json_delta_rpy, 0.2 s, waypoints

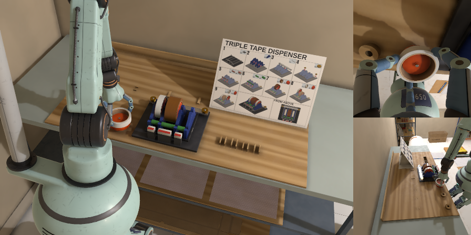R 284 75 72, -2 -10 -100, -30 -95 10, 81, tips 0 -37 145, 51 22 147, -49 20 146. Base. Camera -612 -445 1035, 69 21 -69, 32 -95 3

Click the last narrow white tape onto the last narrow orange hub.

{"arm": {"position": {"x": 0.0, "y": 0.0, "z": -4.0}, "grip": 0.47, "thumb": {"thumb_x": 0.0, "thumb_y": 6.9, "thumb_z": -1.8}, "index": {"index_x": -40.0, "index_y": -9.0, "index_z": -8.0}, "middle": {"middle_x": 40.0, "middle_y": -8.0, "middle_z": -9.0}}}
